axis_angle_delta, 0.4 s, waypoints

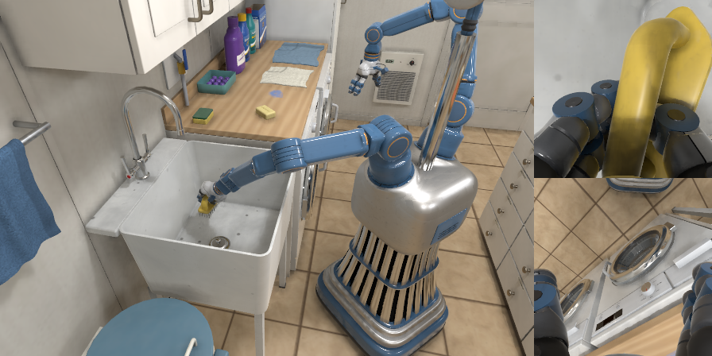R 397 -99 1041, 0 0 -100, 0 100 0, 115, tips 0 -72 116, 15 70 117, -15 70 117. L 485 654 706, 64 32 -70, -43 -60 -67, 0, tips 0 6 110, 17 -1 113, -17 0 113. Camera -598 1019 1650, 68 -42 -61, -53 -85 -1

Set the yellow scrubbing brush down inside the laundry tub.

right position: 0.0 0.0 0.0
left position: 1.6 0.9 -7.3; rotation: -0.05 -0.10 0.99 1.4; thumb: 0.0 -0.7 -0.5; index: -0.2 0.6 -0.4; middle: 0.2 0.4 -0.4
